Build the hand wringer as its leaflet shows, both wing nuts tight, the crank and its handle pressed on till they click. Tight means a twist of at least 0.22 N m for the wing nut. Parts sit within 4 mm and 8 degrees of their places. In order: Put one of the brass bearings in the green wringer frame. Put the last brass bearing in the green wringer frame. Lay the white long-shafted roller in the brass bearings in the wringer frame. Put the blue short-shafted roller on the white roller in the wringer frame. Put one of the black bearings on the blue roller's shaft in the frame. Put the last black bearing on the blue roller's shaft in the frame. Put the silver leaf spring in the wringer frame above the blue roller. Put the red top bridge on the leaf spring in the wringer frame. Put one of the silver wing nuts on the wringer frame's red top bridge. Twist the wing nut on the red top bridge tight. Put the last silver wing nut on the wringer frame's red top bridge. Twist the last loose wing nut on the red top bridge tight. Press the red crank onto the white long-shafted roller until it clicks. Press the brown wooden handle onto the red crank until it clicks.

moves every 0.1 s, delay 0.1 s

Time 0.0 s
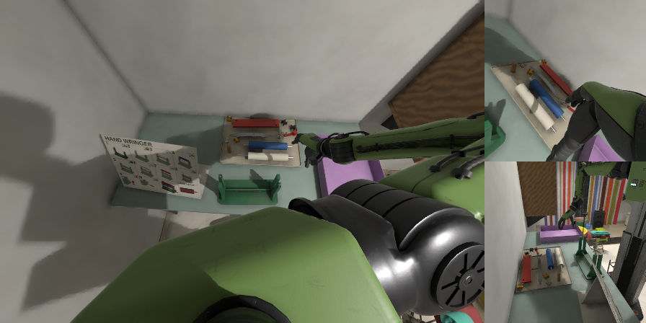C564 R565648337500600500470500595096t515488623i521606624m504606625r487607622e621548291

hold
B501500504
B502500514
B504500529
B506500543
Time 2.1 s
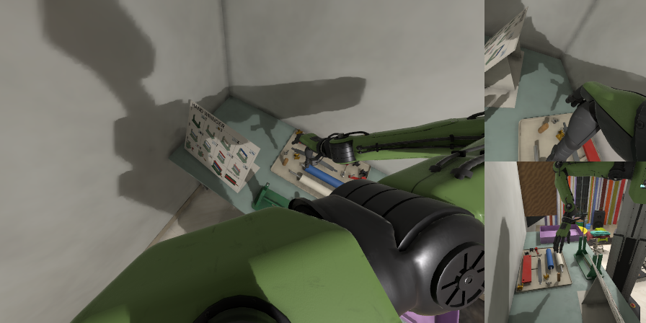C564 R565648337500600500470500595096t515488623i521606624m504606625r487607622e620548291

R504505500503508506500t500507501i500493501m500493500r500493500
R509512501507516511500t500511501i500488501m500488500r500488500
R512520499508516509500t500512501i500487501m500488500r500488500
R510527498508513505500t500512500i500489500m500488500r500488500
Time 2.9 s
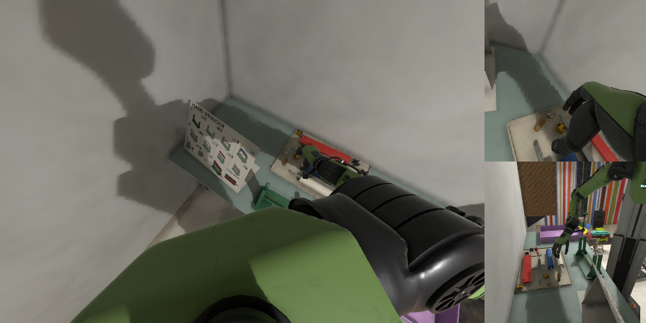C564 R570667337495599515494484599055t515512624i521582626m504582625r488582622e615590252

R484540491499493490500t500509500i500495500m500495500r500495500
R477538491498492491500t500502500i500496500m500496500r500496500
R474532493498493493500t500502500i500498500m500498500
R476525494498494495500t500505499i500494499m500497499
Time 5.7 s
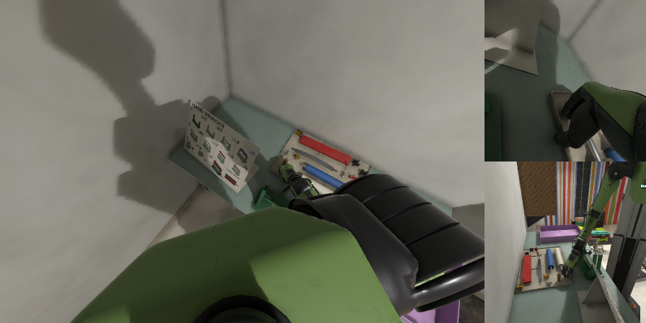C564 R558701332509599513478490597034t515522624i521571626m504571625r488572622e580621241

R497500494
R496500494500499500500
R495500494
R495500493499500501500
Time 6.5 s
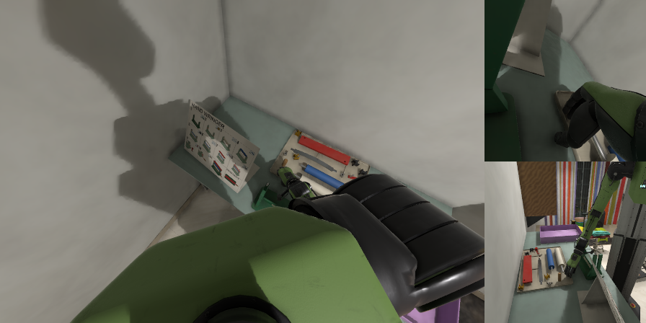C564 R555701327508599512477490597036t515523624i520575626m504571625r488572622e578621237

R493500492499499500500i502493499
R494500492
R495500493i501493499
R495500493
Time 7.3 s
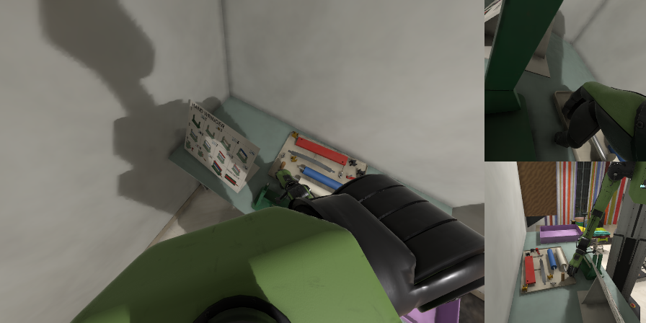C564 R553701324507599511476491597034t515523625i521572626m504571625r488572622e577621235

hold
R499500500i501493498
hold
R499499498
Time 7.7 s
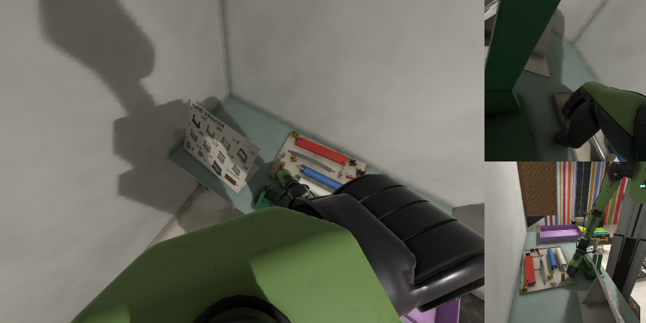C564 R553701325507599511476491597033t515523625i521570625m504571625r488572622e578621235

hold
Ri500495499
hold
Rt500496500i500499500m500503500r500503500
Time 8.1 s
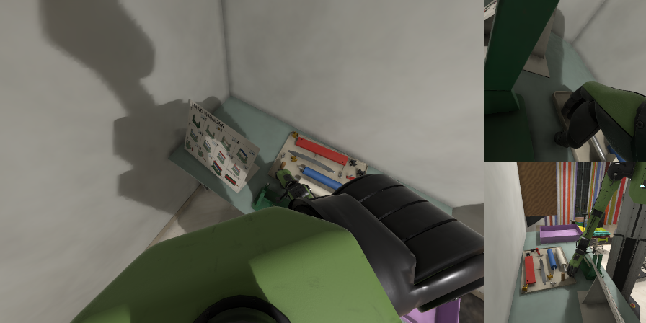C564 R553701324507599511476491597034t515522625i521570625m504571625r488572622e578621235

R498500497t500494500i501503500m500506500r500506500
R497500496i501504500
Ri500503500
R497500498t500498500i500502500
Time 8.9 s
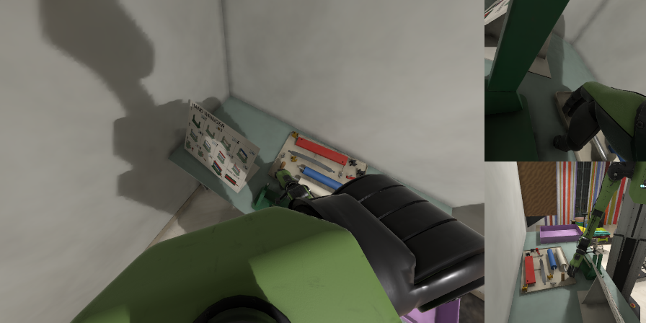C564 R552701324507599511476491597047t515516624i521578625m504577625r488578622e577621234

R501481501i500499500
R501479502
R501475503i499500500
R501470503501501500500
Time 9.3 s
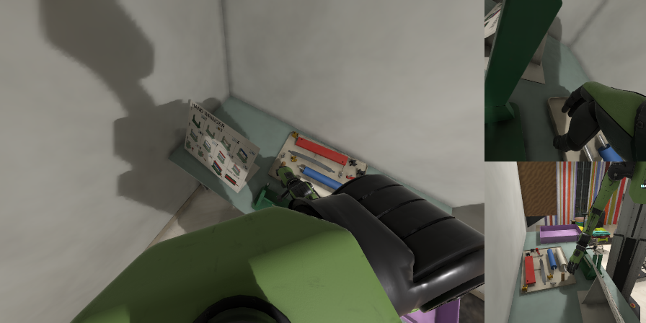C564 R553692325507599511476491597046t515516624i522577625m504577625r488578622e581618234

R501465501
R500462501
R500465500
R500471500
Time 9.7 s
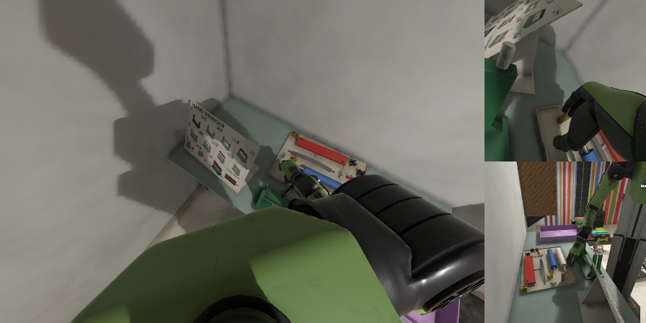C564 R553677325507599512477490597046t515516624i521577625m504577625r488578622e590613234

R500483500
R499494500
hold
hold
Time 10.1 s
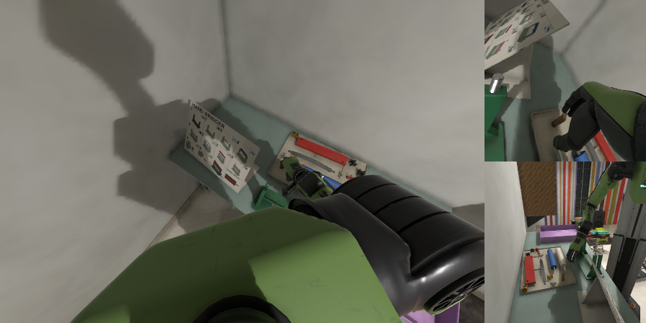C564 R553670325507599512477490597046t515516624i521577625m504577625r488578622e595610235

hold
hold
R501500501
hold
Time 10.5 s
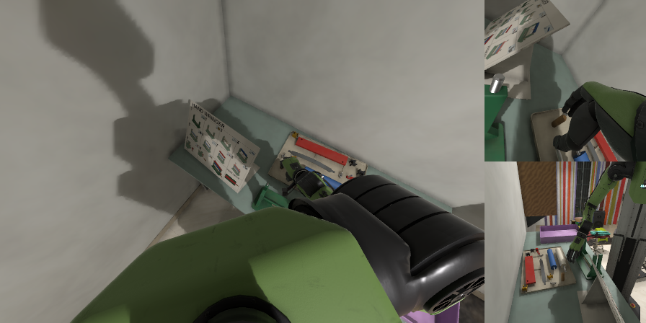C564 R553670325507599512477490597046t515516624i521577625m504577625r488578622e595610235

hold
hold
B500500498
B501500489
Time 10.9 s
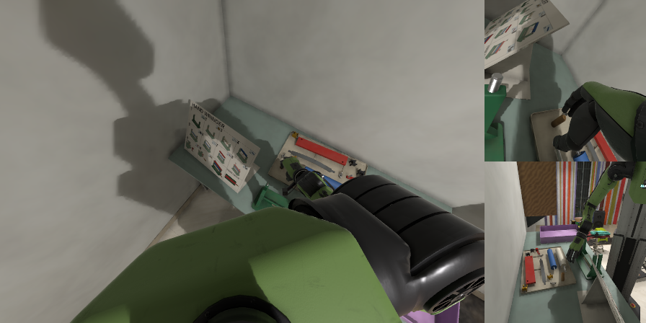C564 R553670325507599512477490597046t515516624i521577625m504577625r488578622e595610235

B503500475
R501500500 B505500461
B507500450
B508500441
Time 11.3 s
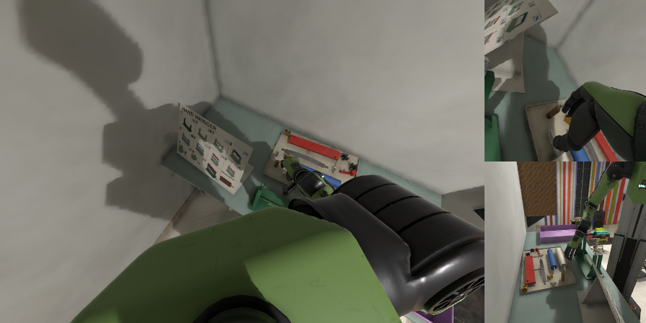C564 R554670325507599512477490597046t515516624i521577625m504577625r488578622e595610237

B509500434
R500500499 B510499429
B510499426
B509499427
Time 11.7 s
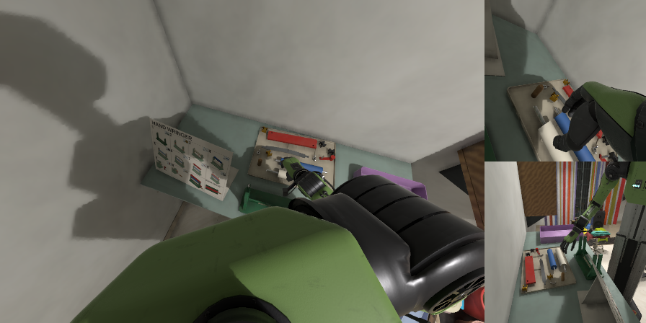C564 R554670325507599512477490597046t515516624i521577625m504577625r488578622e595609237

B509499431
B509499437
B507500445
B506500455
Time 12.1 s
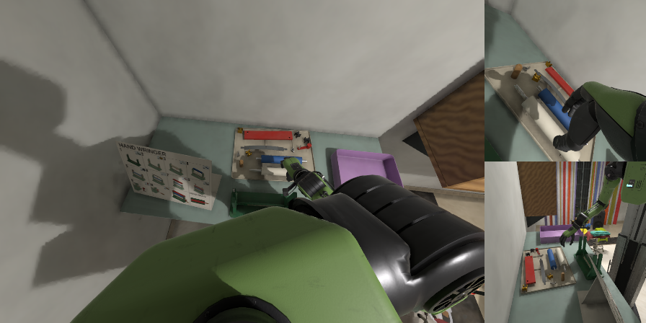C564 R554670325507599512477490597046t515516624i521577625m504577625r488578622e595609237

B505500466
B503500479
R499500501
hold
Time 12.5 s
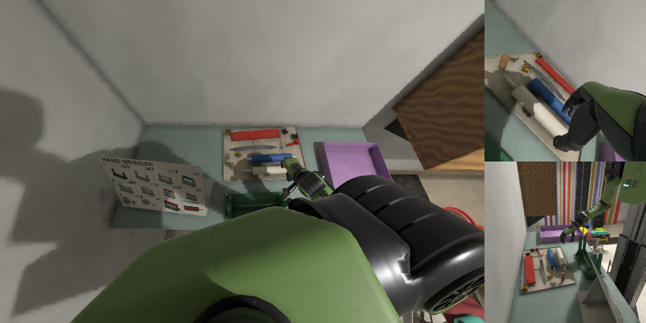C564 R554671325507599512477490597046t515516624i521577625m504577625r488578622e596609235

hold
hold
hold
R487503510503499501500t500495500i500505500m500505500r500505500
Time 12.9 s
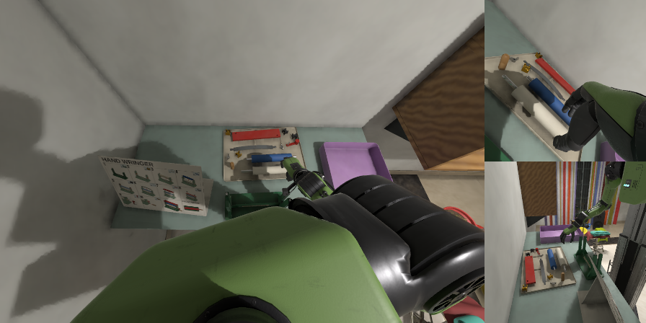C564 R553671325507599512477490597046t515516624i521577625m504577625r488578622e595610235

R474507520505497501500t500487500i500513500m500513500r500513500
R466509524506496500500t500487500i500513500m500513500r500513500
R463509525506495500500
R463510525505494499500
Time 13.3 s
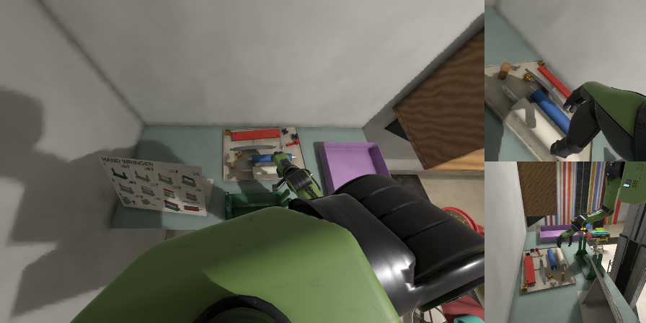C564 R542674334506598519472483595071t515504625i521590625m504590625r487591622e582619236

R463510525505493498500
R462510525505492497500
R461510525505491496500
R461510525504491495500
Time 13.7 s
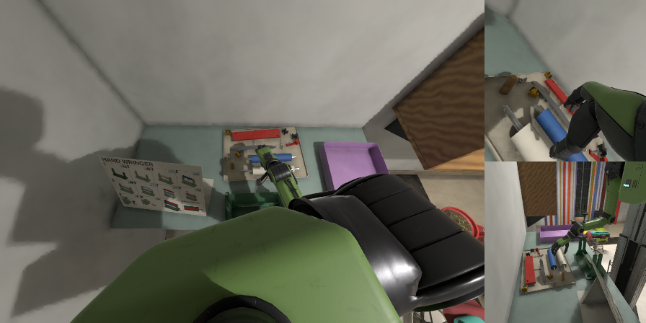C564 R526678346507596527461477589075t515502624i521591625m504591625r487592622e561628242

R461510525504490495500
R462509525504489494500
R464509523504489493500
R468508520503490493500
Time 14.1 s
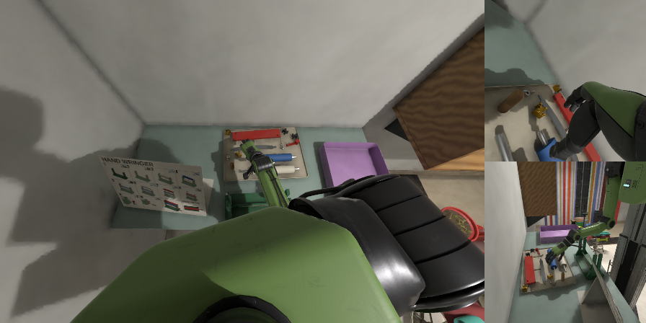C564 R509682357511593534445477580075t515502624i521591625m504591625r487592622e544631253

R473506516502491494500
R484503509501495497500
hold
hold
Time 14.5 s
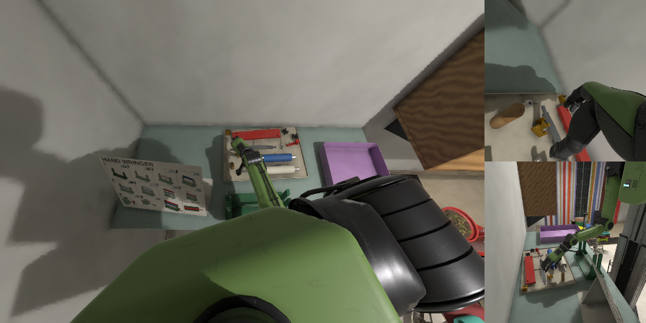C564 R501685363514592538436479574075t515502624i521591625m504591625r487592622e536631261

hold
R498510501t500504500i500495500m500496500r500496500
R497519502t500512500i500487500m500488500r500488500
R496521502i500488500m500488500
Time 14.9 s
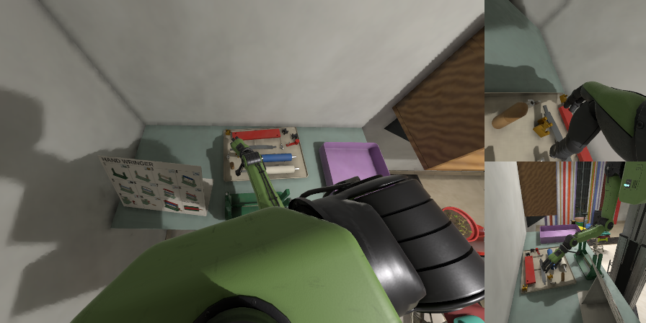C564 R500688363513592538436479574069t515504625i521588625m504589625r488589622e535631262

R497519502t500510500i500495500m500495500r500495500
R497516502t500503500i500497500m500496500r500496500
R497514501t500502500
R497512500t501502500i500497500
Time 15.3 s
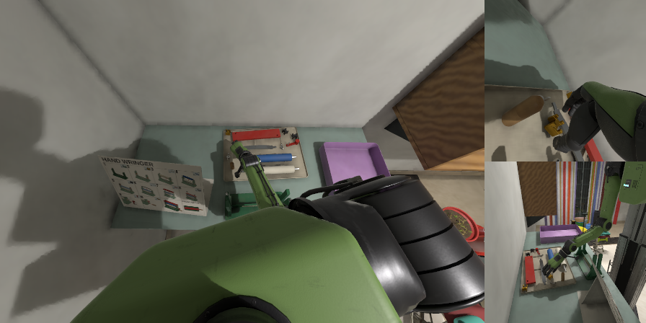C564 R498696364513592538436479574049t515515625i521579625m504579625r488580622e534630265

R497510501t501511498i500493499m500496499
R498508501500500500500t500501500i501500500m500499500
R498505500i500502500m500501500
hold
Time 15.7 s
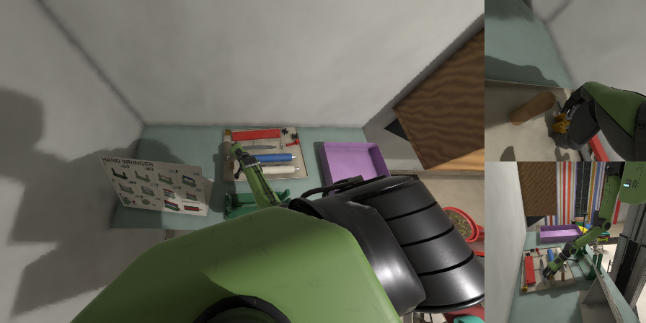C564 R497700364513592538436478574040t515521624i521575625m504576625r488578622e533630268

R500502499t500495500m500501500
Rt501495500
Rt501494500
Rt501501501i500496500m500496500r500495500
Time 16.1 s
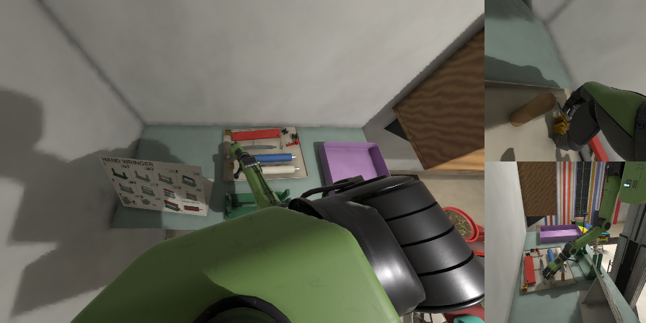C564 R497700365513592538436478573043t514519624i521577625m504577625r488578622e533630268

R501501499t501510501i500489500m500488500r500488500
R500500499i500489500m500488500r500487500
Rt501501500i500499500m500499500r500495500
Rt501506498i500497499m500498499r500496500
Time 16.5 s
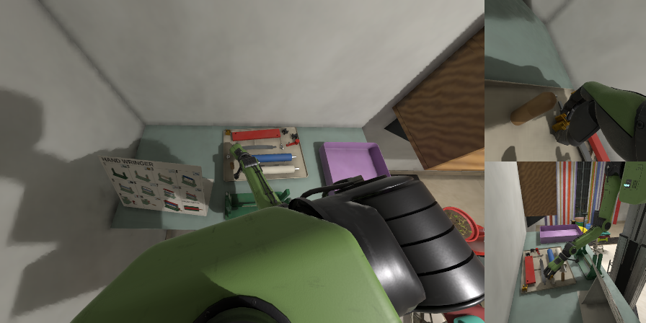C564 R497700364513592538436479574026t515527625i521567625m504567625r488566622e533630268

Rt501510497i500494499m500497499r500496500
R500500500t501513497i500492499m500495499
hold
hold
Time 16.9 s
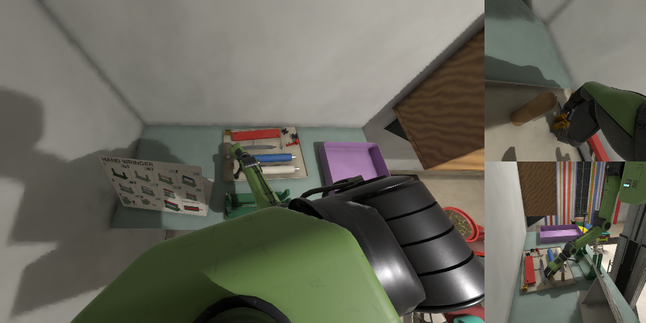C564 R497700364513592538436479574023t515529624i521566625m504567625r488562622e533630268

Rt501511497i499493498m500496499
Rr500499500
hold
hold
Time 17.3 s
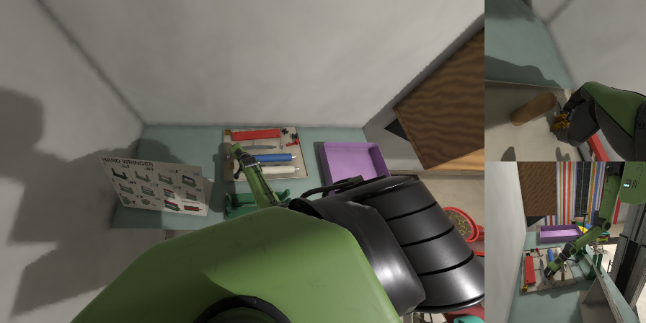C564 R497700364513592538436479574022t515529624i520566625m504567625r488561622e533630268

hold
hold
R500500501
hold
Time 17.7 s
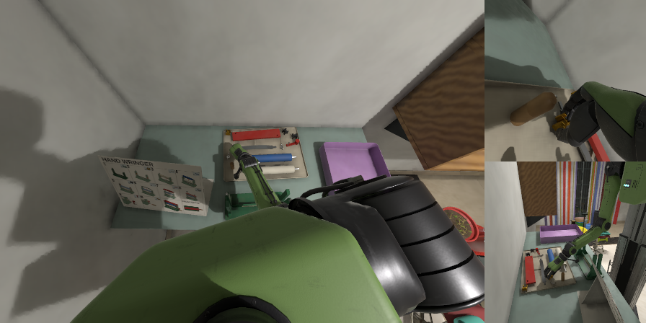C564 R497700364513592538436479574022t515529624i520566625m504567625r488561622e533630268

hold
R500499500
hold
R500500500
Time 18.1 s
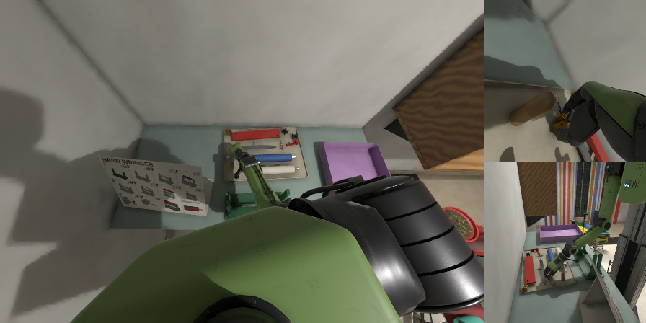C564 R497700364513592538436479574022t515529624i520566625m504566625r488561622e533630268

R500499500
R500494500e500495499
R500487500e500487500
R500480500e500481499
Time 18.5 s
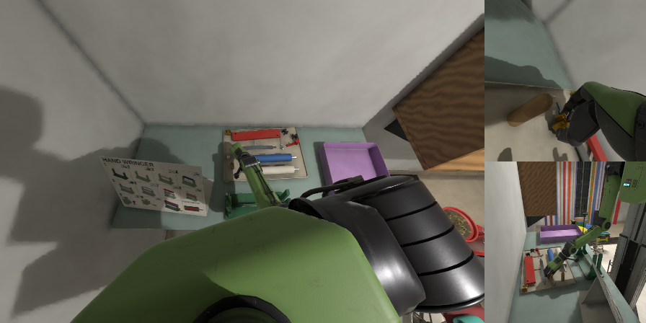C564 R498699364513592538436479574022t515529624i520566625m504566625r488561622e533630268

R500475499e500480498
R500475499e500480497
R500480500e500480500
R500487500t500511497e499480503
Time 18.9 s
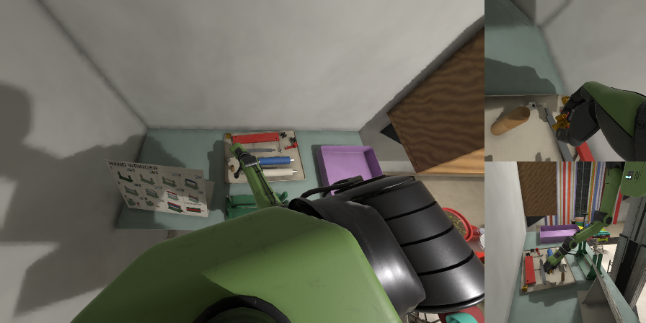C564 R498698364513592538436478574022t515529624i520566625m504566625r488561622e533631267

Re499488503
hold
hold
hold
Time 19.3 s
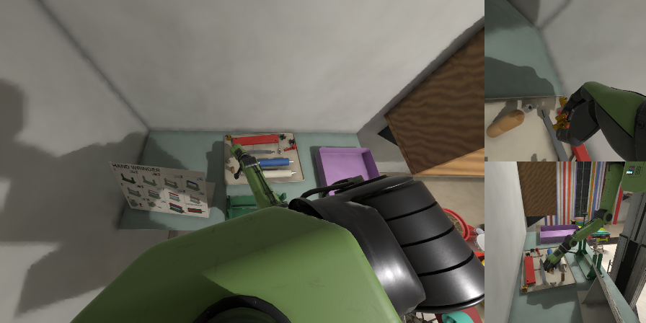C564 R498700364513592538436479574022t515529624i520566625m504566625r488561622e533630268

hold
R512492491502502501500
R526486481503504502500
R534483473503504502500
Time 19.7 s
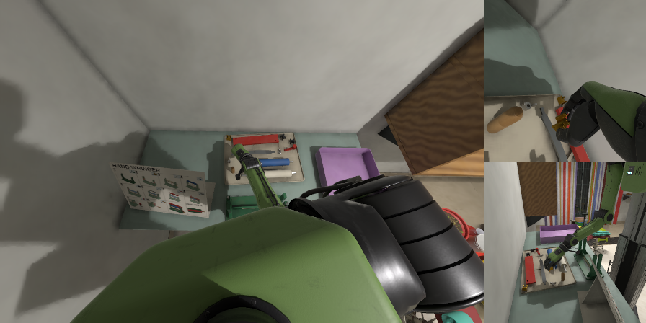C564 R502698361513591539438477575022t515529624i520566625m504566625r488561622e535630265

R536482472503504501500
R536482471502504501500
R535481471502503501500
R533480470501502500500
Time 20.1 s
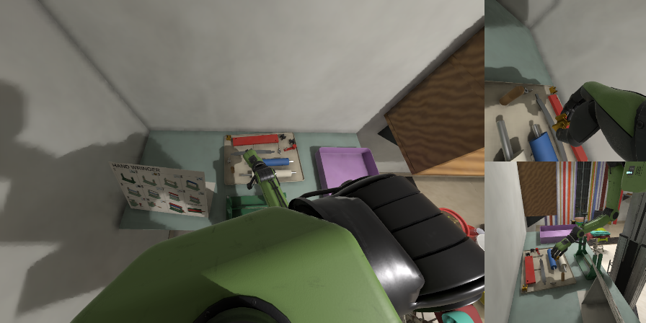C564 R517690349513590542443473577022t515529624i520566625m504566625r488561622e547631248

R531480468
R530479466
R528478466499499499500
R525478465497499499500
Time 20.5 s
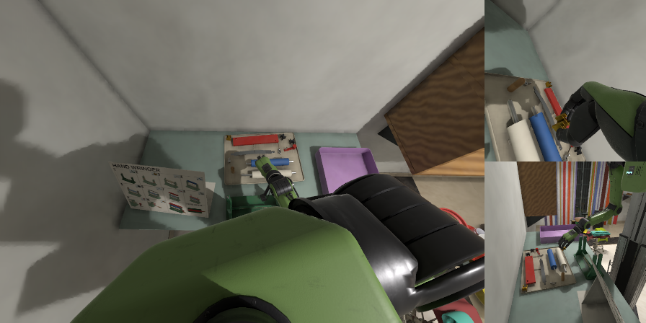C564 R530680335514590542443473578022t515529624i520566625m504566625r488561622e562625233

R523478465497498499500
R520477464496496499500
R517476462495495499500
R514476461494494499500
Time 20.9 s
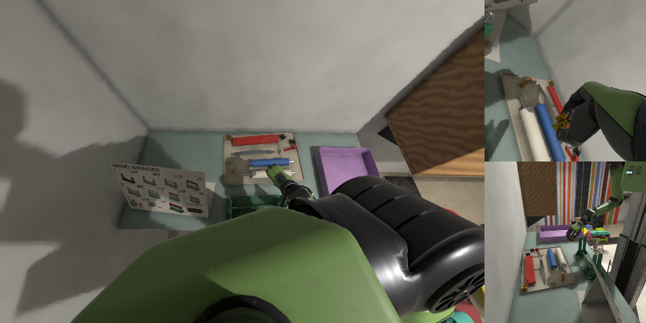C564 R540670318513592537439478576022t515529624i520566625m504566625r488561622e580614221

R511477463494493498500
R507480467494493498500
R505484473494494499500
R503491485496496499500
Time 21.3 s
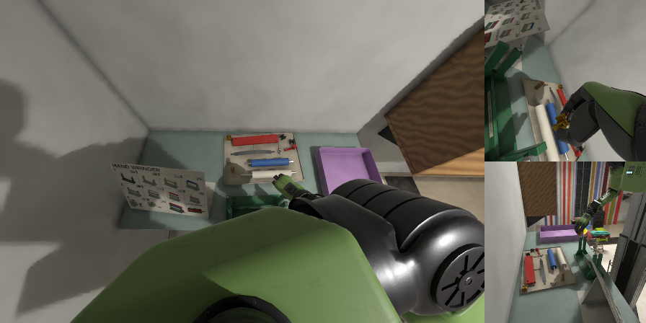C564 R544661303511595530431486571022t515529624i520566625m504566625r488561622e598597217

R501497495
hold
hold
B499500502
